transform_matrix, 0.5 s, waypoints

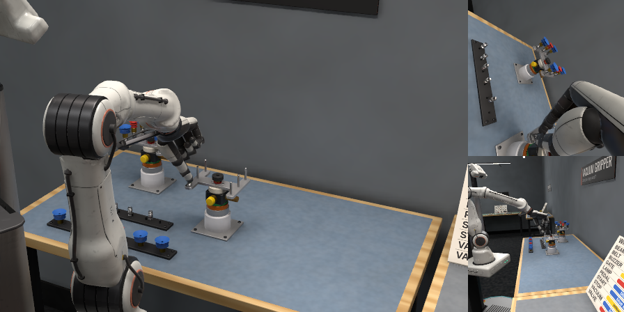R 472 299 177, 37 -13 -92, 50 86 8, 0, tips 21 54 178, 24 76 179, 9 62 102, -14 58 90, -31 56 81. Camera -455 -955 917, 60 69 -41, 76 -65 1
matrix: -0.783 0.500 0.370 0.472 0.489 0.862 -0.133 0.299 -0.385 0.077 -0.920 0.177; gripper: 0.000; thumb: 0.021 0.054 0.178; index: 0.024 0.076 0.179; middle: 0.009 0.062 0.102; ring: -0.014 0.058 0.090; little: -0.031 0.056 0.081

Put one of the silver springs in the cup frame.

matrix: -0.784 0.501 0.366 0.475 0.486 0.863 -0.139 0.296 -0.386 0.069 -0.920 0.168; thumb: 0.022 0.059 0.176; index: 0.024 0.071 0.177; middle: 0.009 0.062 0.101; ring: -0.014 0.058 0.089; little: -0.030 0.056 0.080
